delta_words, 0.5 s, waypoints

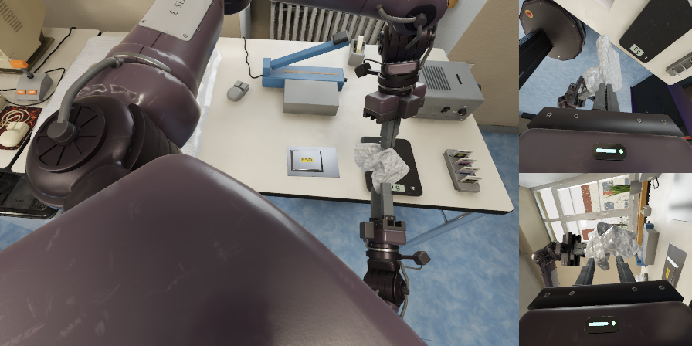R 281 525 251, 9 -25 96, 2 97 25, 40. L 287 452 336, 18 91 -38, 91 0 42, 1. Camera 1454, 0 87 49, 100 0 0

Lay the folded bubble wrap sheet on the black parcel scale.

R right 0 tipaway 0 close 40 L right 0 close 1
